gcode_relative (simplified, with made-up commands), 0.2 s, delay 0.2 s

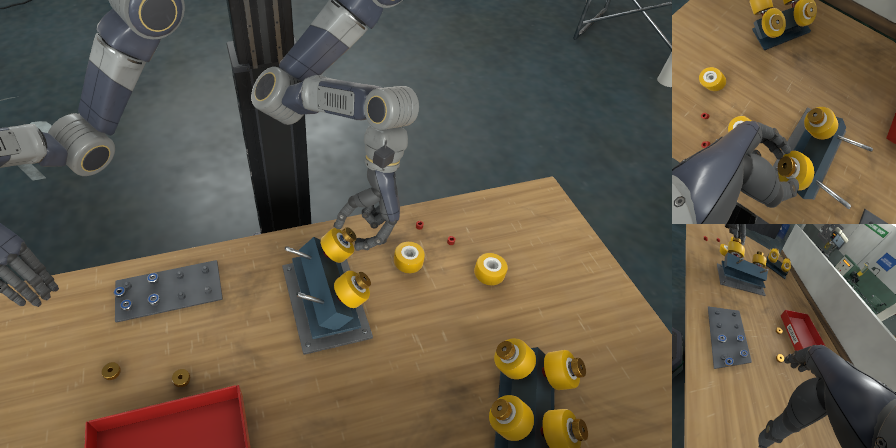R 389 -492 153, 0 0 -100, 71 70 0, 96, tips 15 -12 123, 21 106 124, 4 106 125, -13 107 122, -28 104 102. L 426 58 131, 0 -71 -70, -51 -60 62, 37, tips 15 -21 124, 24 -73 125, 6 -73 126, -10 -41 66, -21 -39 59. Base. Camera 1010 -122 870, -63 16 -76, 25 97 0

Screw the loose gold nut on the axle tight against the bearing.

T2 G91 G1 X0.0 Y0.0 Z0.0 A0.0 B0.0 C0.0 S28.7
T2 M100 (thumb) -0.1 -3.3 0.0
T2 M100 (index) 0.2 4.8 -0.5
T2 M100 (middle) 0.0 6.4 -0.5
